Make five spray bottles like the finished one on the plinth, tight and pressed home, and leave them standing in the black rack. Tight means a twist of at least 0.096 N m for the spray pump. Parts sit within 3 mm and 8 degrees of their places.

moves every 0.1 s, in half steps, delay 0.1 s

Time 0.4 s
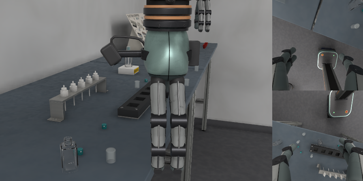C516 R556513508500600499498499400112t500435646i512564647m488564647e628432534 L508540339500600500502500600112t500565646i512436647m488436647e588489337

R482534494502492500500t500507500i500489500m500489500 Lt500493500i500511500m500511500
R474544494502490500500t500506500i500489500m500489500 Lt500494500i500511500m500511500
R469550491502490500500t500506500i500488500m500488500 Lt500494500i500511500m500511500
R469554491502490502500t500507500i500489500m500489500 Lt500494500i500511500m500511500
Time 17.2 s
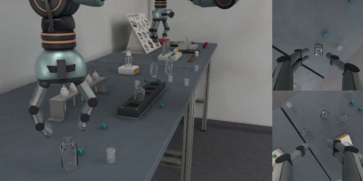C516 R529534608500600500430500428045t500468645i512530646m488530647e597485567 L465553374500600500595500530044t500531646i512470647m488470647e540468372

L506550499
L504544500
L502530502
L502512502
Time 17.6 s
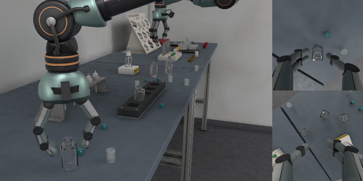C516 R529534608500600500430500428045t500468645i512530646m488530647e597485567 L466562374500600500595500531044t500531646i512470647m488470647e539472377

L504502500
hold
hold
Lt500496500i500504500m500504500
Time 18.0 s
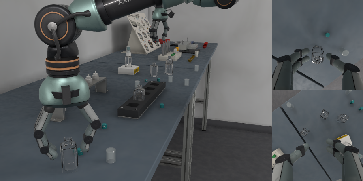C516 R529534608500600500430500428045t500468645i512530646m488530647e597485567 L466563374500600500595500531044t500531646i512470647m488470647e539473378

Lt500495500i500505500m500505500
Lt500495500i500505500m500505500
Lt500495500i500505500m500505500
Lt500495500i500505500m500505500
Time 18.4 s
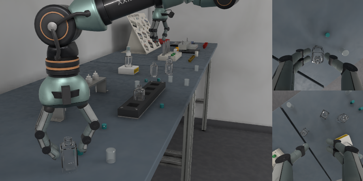C516 R529534608500600500430500428045t500468645i512530646m488530647e597485567 L466563374500600500595500531033t500526645i512475647m488475647e539473378

Lt500495500i500505500m500505500
Lt500499500i500505500m500505500
Lt500496498i500503499m500503499
Lt500490497i500506498m500506498
Lt500485495i500508497m500509497
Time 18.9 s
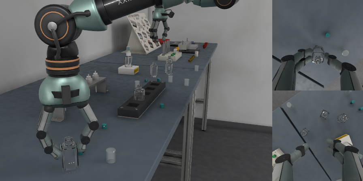C516 R529534608500600500430500428045t500468645i512530646m488530647e597485567 L466563374500600500595500531029t500524646i512478647m488478647e539473378

L502496500i500509497
L504488500i500510497m500510497
L504478504
L512468523500504500500
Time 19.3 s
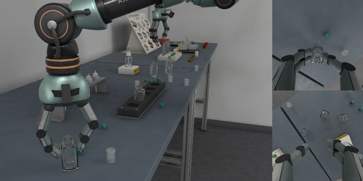C516 R529534608500600500430500428045t500468645i512530646m488530647e597485567 L466562374500600500595500531027t500522645i512478646m488478647e539473378

L520462548500510500500
L533464577500518500500
L541470600500524500500
L546476611502526500500
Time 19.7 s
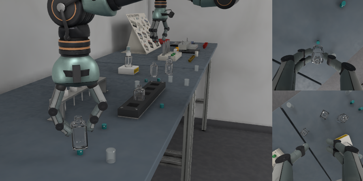C516 R529534608500600500430500428045t500468645i512530646m488530647e597485567 L470555387500600500598500521027t500522645i512478646m488478647e544471373

L548480617502528498500
L548484617500528498500
L546486615500526500500
L548488617500526500500
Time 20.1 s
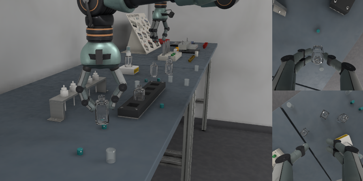C516 R529534608500600500430500428045t500468645i512530646m488530647e597485567 L480551411500600500600500501027t500522645i512478646m488478647e550477377

L546490615500526500500
L546494617500528500500
L546496615500528500500
L544502608502526498500
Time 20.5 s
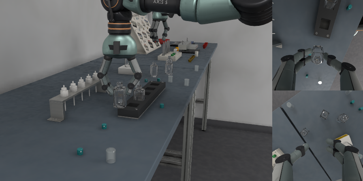C516 R529534608500600500430500428045t500468645i512530646m488530647e597485567 L489550436500600500598500481027t500522645i512478646m488478647e558491394

L539506598502522498500
L528512567500516500500
L517514538500510500500
L509510515
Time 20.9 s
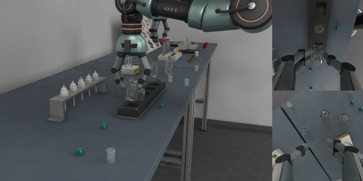C516 R529534608500600500430500428045t500468645i512530646m488530647e597485567 L496552454500600500595500467027t500522645i512478646m488478647e566498415

hold
hold
hold
hold
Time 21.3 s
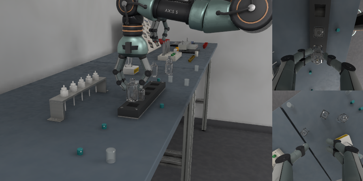C516 R529534608500600500430500428045t500468645i512530646m488530647e597485567 L497553455501600500594500466027t500522645i512478646m488478647e567499418

hold
hold
L500500496
hold
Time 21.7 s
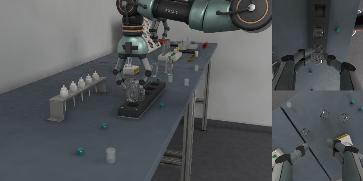C516 R529534608500600500430500428045t500468645i512530646m488530647e597485567 L497553455501600500594500467027t500522645i512478646m488478647e567498417

hold
hold
L502500498500500502500
L503502494
L505506494
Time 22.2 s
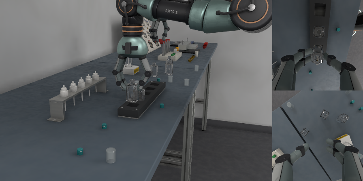C516 R529534608500600500430500428045t500468645i512530646m488530647e597485567 L496553454500600500594500467027t500522645i512478646m488478647e567498417

L502508496500498500500
L502510498
L500510500
L502510500
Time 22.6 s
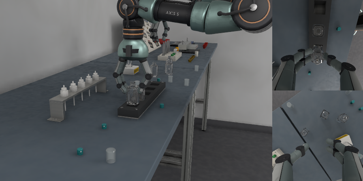C516 R529534608500600500430500428045t500468645i512530646m488530647e597485567 L497555454500600500595500467027t500522645i512478646m488478647e568498417

L502510498
L502510498
L500510498
L500508498
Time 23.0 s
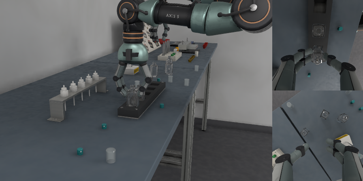C516 R529534608500600500430500428045t500468645i512530646m488530647e597485567 L497558454500600500595500467027t500522645i512478646m488478647e568499417

L502508498
L502510500
L502510500
hold
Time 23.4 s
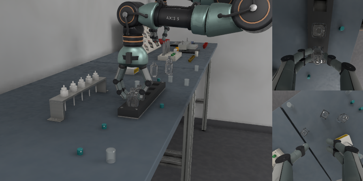C516 R529534608500600500430500428045t500468645i512530646m488530647e597485567 L497561454500600500595500467027t500522645i512478646m488478647e568499417

L502500498
hold
hold
L502500498t500490497i500508498m500509498
L502502498t500496499i500503499m500503499
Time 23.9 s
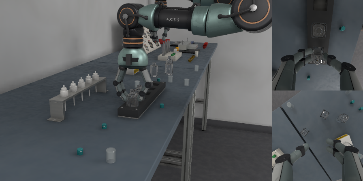C516 R529534608500600500430500428045t500468645i512530646m488530647e597485567 L497561454500600500595500467027t500522645i512478646m488478647e568499418

Lt500501500i500499500m500499500
L500500500t500502500i500498500m500498500
Lt500503500i500497500m500497500
Lt500504500i500496500m500496500
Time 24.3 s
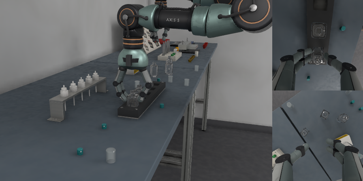C516 R529534608500600500430500428045t500468645i512530646m488530647e597485567 L497562454500600500595500467031t500525646i512476647m488476647e568499418

Lt500507500i500494500m500493500
hold
Li500496500
L502496498t500495500i500505500m500506500
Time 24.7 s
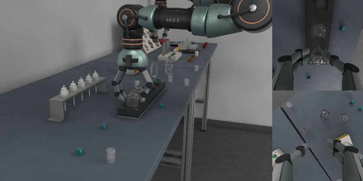C516 R529534608500600500430500428045t500468645i512530646m488530647e597485567 L497562454500600500595500467043t500531646i512471647m488470647e568499418

L502490498t500495500i500505500m500506500
L502480498t500495500i500505500
L502462498i500501500
L498446500t500494499i500504499m500505499
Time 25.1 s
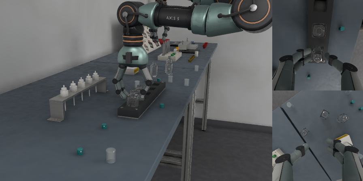C516 R529534608500600500430500428045t500468645i512530646m488530647e597485567 L497559454500600500595500467034t500526646i512475647m488475647e568499417

L474442504500492500500t500497499i500502499m500502499
L445446511500482500500t500493498i500506499m500506499
L414458518500472500500t500501500i500500501m500500501
L392468522500464500500m500499501
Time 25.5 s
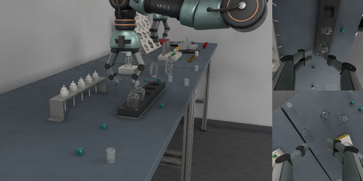C516 R529534608500600500430500428045t500468645i512530646m488530647e597485567 L489548455500600500597500476025t500521644i512479646m488479646e561498418

L383474524500462500500t500503501
L383480524500462500500m500499500
L394488523500464500500
L406494520500468502500
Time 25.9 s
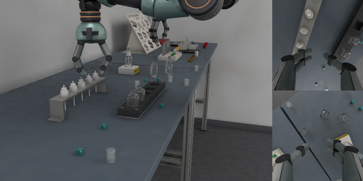C516 R529534608500600500430500428045t500468645i512530646m488530647e597485567 L463544461501600500600499504029t500524645i512477647m488478647e539491427

L434504514500478502500
L463510507500486502500
L486508503
hold
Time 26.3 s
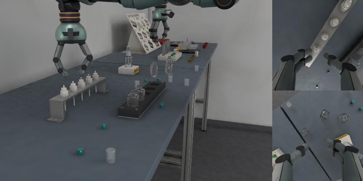C516 R529534608500600500430500428045t500468645i512530646m488530647e597485567 L450545463501600500598499519029t500524645i512477647m488478647e525482435

hold
hold
L504506498
L504518498
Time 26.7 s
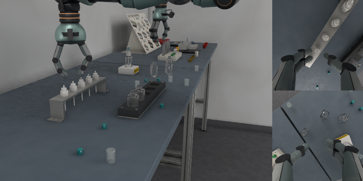C516 R529534608500600500430500428045t500468645i512530646m488530647e597485567 L450545463500600500598500519029t500524645i512477647m488478647e525482435

L504536500
L502544500
L502538498
L502524498
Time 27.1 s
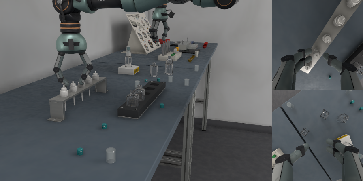C516 R529534608500600500430500428045t500468645i512530646m488530647e597485567 L450554464500600500598500519029t500524645i512477647m488478647e524481437

L504510498
hold
hold
hold
